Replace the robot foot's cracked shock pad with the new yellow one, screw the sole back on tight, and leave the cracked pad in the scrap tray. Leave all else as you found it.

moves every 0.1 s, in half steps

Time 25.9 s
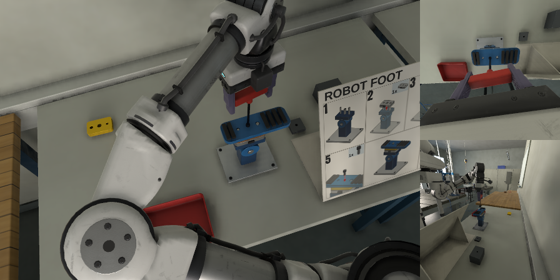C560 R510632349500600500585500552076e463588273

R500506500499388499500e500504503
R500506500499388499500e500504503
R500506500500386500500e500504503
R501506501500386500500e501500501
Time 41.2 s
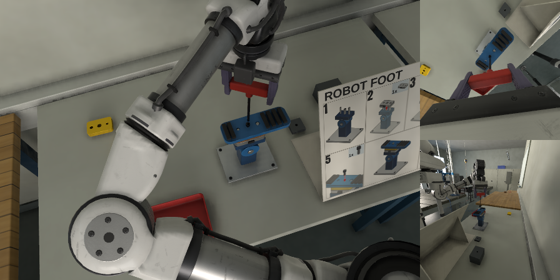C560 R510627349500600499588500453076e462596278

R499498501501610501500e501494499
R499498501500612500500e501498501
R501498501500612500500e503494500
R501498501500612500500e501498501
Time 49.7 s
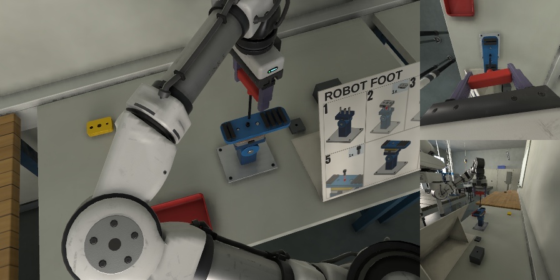C560 R512625351501600500455500589076e466584274

R553504554499502501500e518510579
R567508566500506500500e533500586
R578514570501508501500
R581520567503508500500
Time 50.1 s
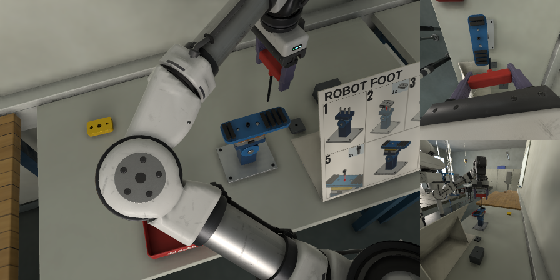C560 R525627364500600500458500591076e472585292

R582530563501508499500
R581540558501510499500
R580548554500510500500e548514573
R580552551500508500500e550518569
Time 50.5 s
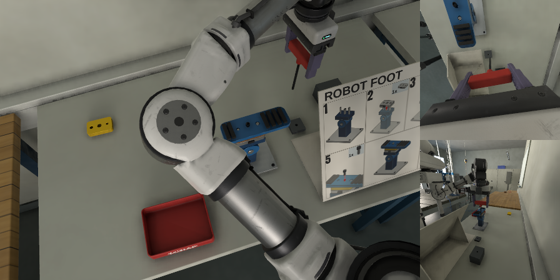C560 R542635376500600499464501593076e482587309

R580552549501508499500e553522566
R582554547503510500500e556526563
R582554544503510500500e560526562
R580554546501508499500
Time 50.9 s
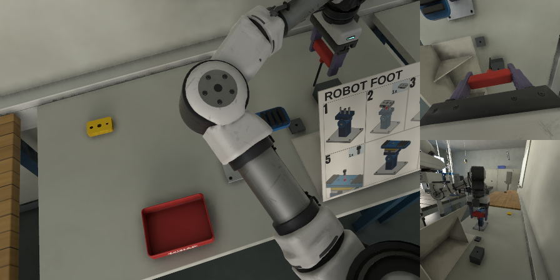C560 R559646386500600500470500596076e495593323

R576554544501506499500
R569550540500506500500
R555538531
R537524520501502499500
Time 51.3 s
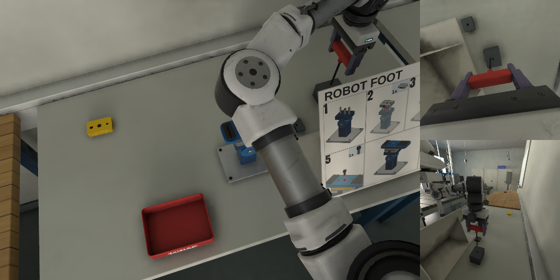C560 R574656394500600499474501597076e507600333

R517512509e514500506
Re504496502
R500500500
hold
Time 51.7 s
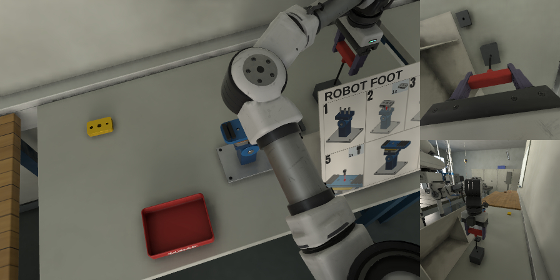C560 R576658396501600500474500597076e509600334

R500502500
R499514501
R498528504
R498534504
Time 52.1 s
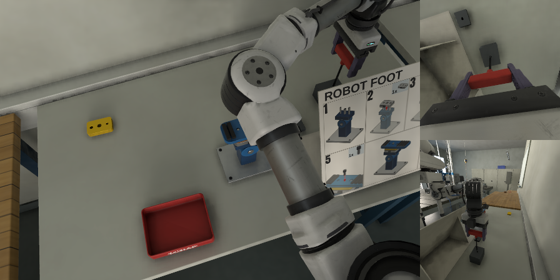C560 R576661396501600500474500597076e509602335

R499534501
R499542501
R499552501e498520504
R500546500
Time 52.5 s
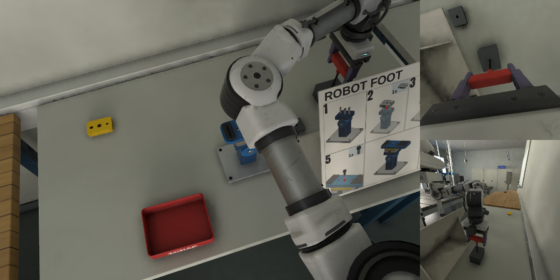C560 R576670396501600500474500597076e508606336

R500530500
R500514500
hold
hold
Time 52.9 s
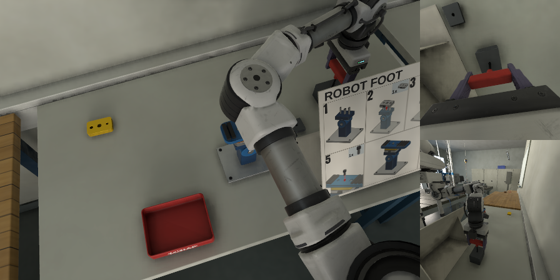C560 R576674396501600500474500597076e508608336

hold
R500500500500500500525
hold
hold
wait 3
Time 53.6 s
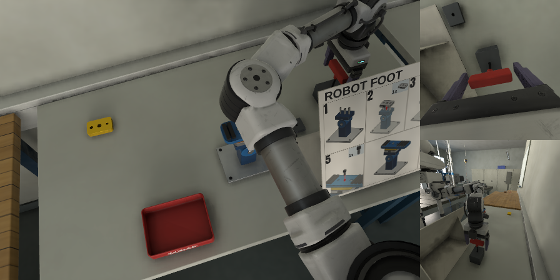C560 R576674396501600500474500597101e508608336

hold
hold
R500488500
R500468500
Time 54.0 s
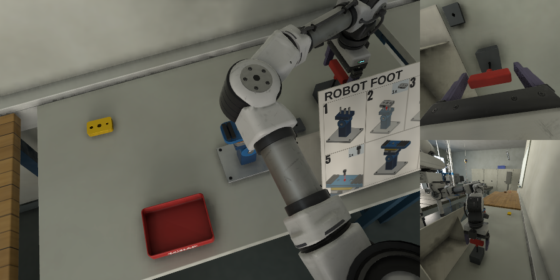C560 R576673396501600500474500597101e508608336

R497444497500500500480
R492422497e500456489
R474414489
R450422478
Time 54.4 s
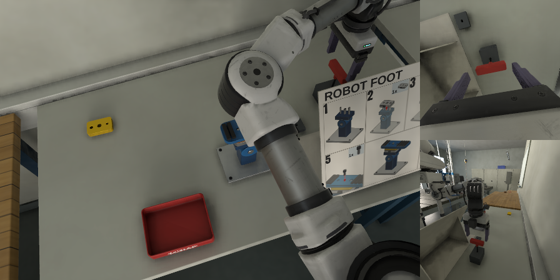C560 R573659395501600500474500597087e507600333

R428440469
R414458463
R411470457e429476441
R408480454e430480436
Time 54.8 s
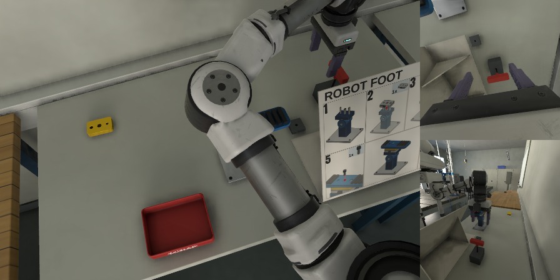C560 R559649389501600501474500597081e493595322

R409486451e430488434
R409490445e432494429
R413494441499498501500e434498425
R416498436e438500421
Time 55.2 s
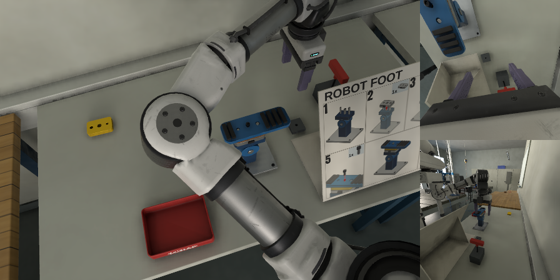C560 R539646378501600501474499597081e478593307

R421500432e442500417
R424502426e447502410
R431502425e454504412
R438500427e460506412
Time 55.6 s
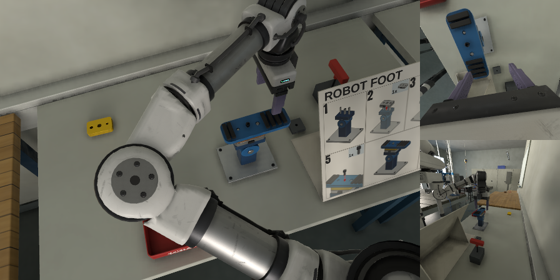C560 R521646361500600501474499596081e466593288

R449500438e469504422
R464502455
R478502474
hold
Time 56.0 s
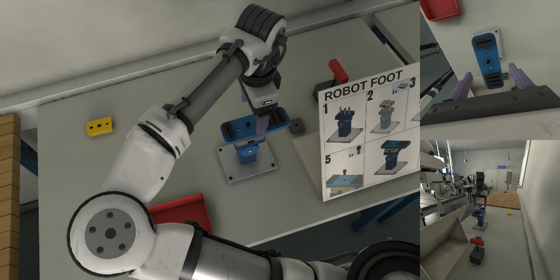C560 R513646351500600500474500596081e462594276

hold
hold
R499514501
R499528501
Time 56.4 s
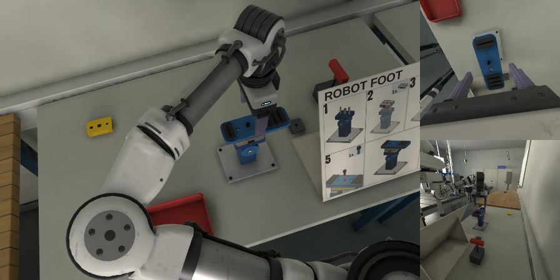C560 R512647350500600500474500596081e462595276

R499540501
R500544500
R500538500
R500526500
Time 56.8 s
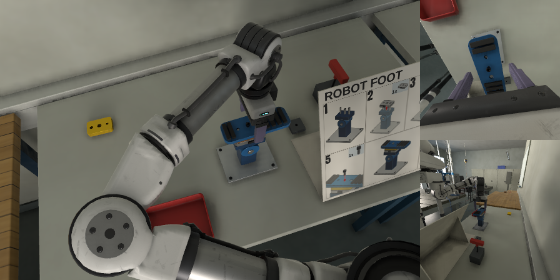C560 R512656351500600500474500596081e460599276

R500512500
hold
hold
R500500500500500500460
R500500500500500500460
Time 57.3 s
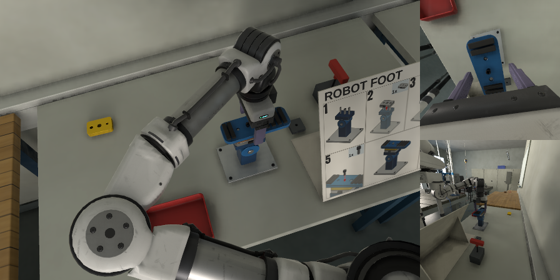C560 R512657351500600500474500596081e460600277

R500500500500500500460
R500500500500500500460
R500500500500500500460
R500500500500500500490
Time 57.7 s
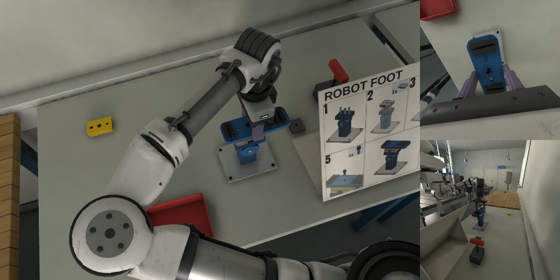C560 R512657351500600500474500596056e460600277

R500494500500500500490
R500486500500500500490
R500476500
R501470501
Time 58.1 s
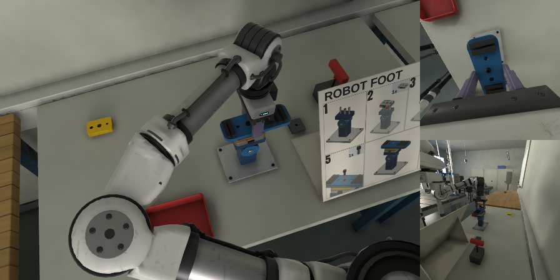C560 R512654351500600500474500596056e460599276

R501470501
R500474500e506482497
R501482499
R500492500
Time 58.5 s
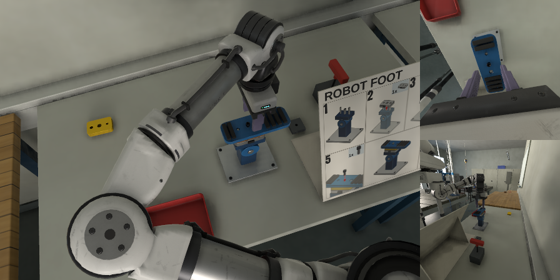C560 R513649351500600500474500596046e461596276

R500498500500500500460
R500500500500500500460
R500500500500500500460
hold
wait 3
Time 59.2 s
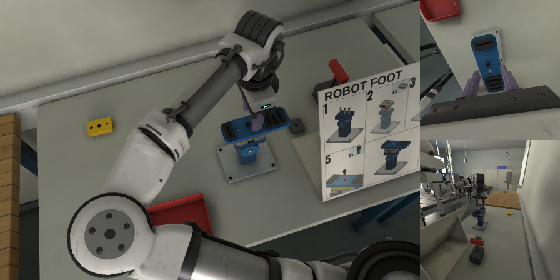C560 R513649351500600500474500596046e461596276

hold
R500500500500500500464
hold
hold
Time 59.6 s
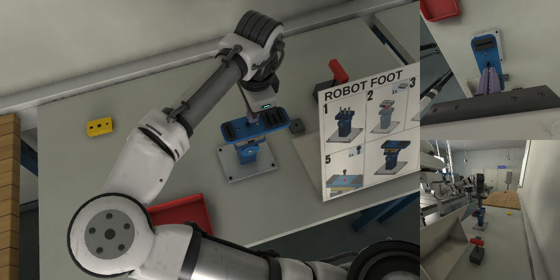C560 R513649351500600500474500596002e461596276

hold
R500500500500500500540
R500500500500500500540
R500500500500500500540
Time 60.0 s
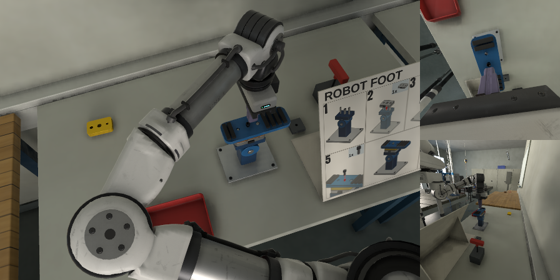C560 R513649351500600500474500596000e461596276

R500500500500500500540
R500500500500500500540
R500500500500500500540
R500500500500500500530
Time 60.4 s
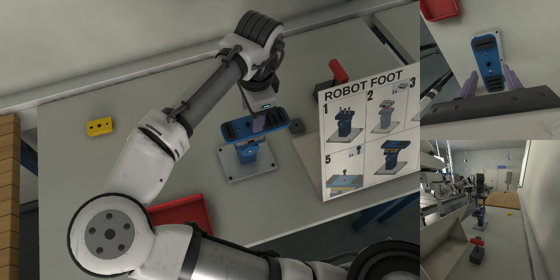C560 R513649351500600500474500596062e461596276

hold
hold
hold
R500510500
R500528500
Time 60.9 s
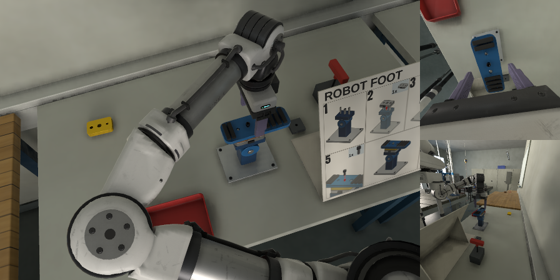C560 R513650351500600500474500596078e461596276

R500538500
R500536500
R500526500
hold
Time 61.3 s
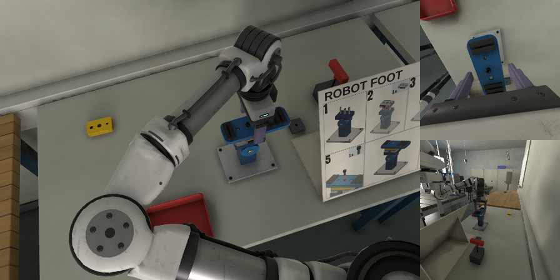C560 R512657351500600500474500596078e460599277

R500502500
R500500500500500500460
R500500500500500500460
R500500500500500500460
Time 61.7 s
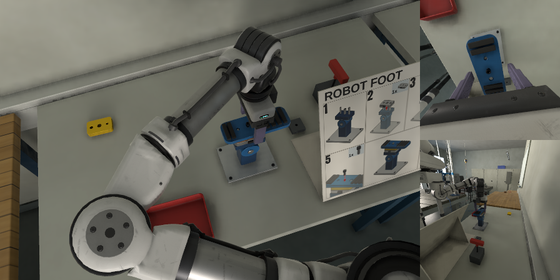C560 R513657351500600500474500596068e460600277

R500500500500500500460
R500500500500500500460
R500500500500500500490
R500498500500500500490
R500494500500500500490
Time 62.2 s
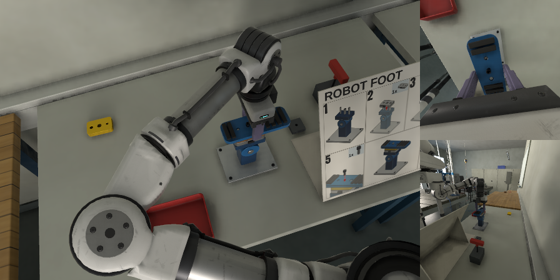C560 R513657351500600500474500596056e460600277

R500488500
R500484500
R500484500
R500484500
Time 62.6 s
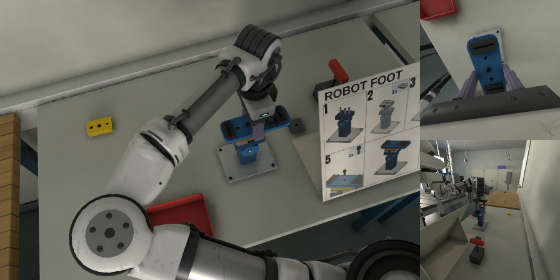C560 R513656351501600500474500596056e460599276

hold
hold
hold
hold
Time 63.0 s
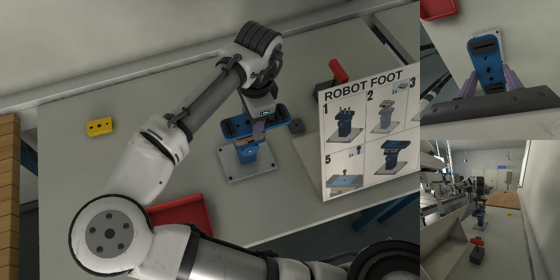C560 R512654351500600500474500596056e460598276

hold
hold
R500482500
R497464500e506480495
R488450505e507474493
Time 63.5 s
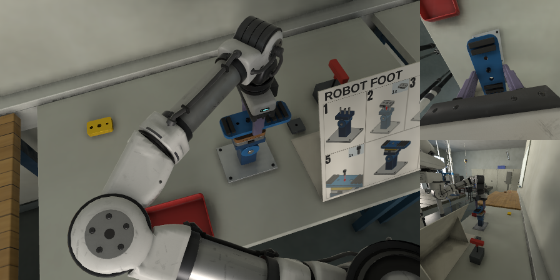C560 R512652351500600500474500596056e461597276

R475444512
R449460525
R428484534
R416516539
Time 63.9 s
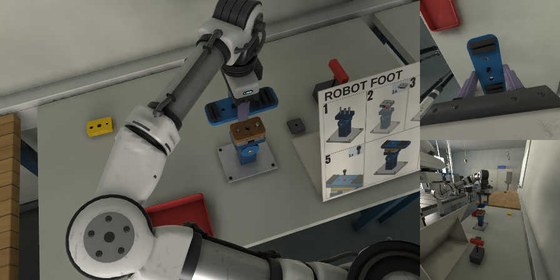C560 R502643355501600500474500596056e461595275

R418540538e491526502
R426560535
R432572530
R440580526
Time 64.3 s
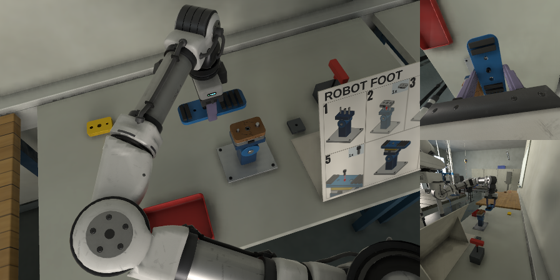C560 R486654363501600500474500596056e459603277

R444584525e491546508
R448588523e494544511
R454592521e495544513
R462596518e495550510
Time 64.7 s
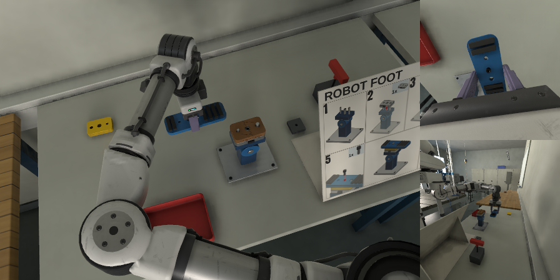C560 R476671367500600500474500596056e458613279

R470594514e497552511
R483584508e498544510
R494568503e499534501
R503546500e499524499
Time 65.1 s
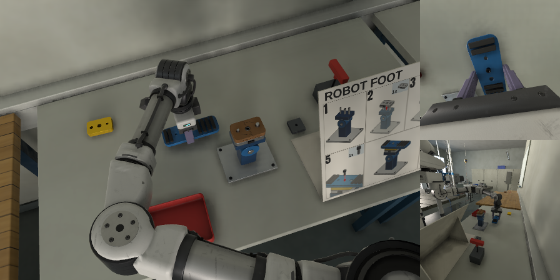C560 R470691369500600500474500596056e457622280

R504528499e500516503
R501516499e500506500
R501516499
R500508500
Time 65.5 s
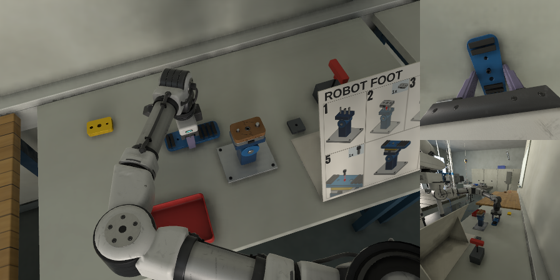C560 R471696369500600500474500596056e457625280

hold
hold
R500500500500500500522
hold
hold
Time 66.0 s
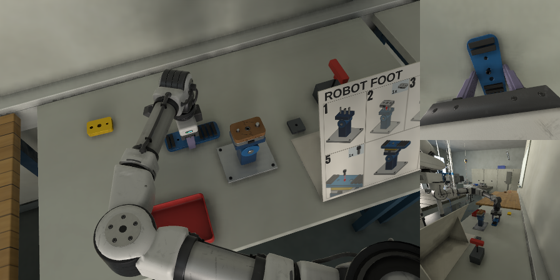C560 R471697369500600500474500596056e457625281

hold
hold
hold
R500498500
R500482500
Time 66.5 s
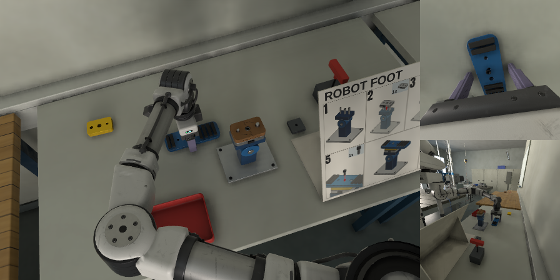C560 R471697369500600500474500596078e457625281

R501460499500500500494
R507434493
R515416489e499456487
R525410480e499448482
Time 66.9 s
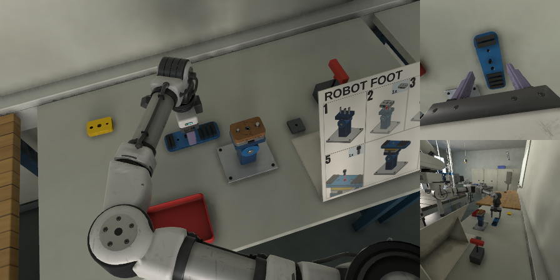C560 R472684368500600500474500596072e457619279

R535412470e500450476
R544418465e501454475
R548420464e504452478
R555426463
